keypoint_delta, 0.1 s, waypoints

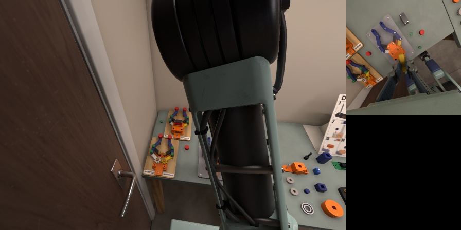R 210 585 337, 0 100 0, 87 0 -48, 14. Base. Camera 1537, 0 73 69, 100 0 0

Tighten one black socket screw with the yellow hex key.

R502498499510501495486501509 B500500500
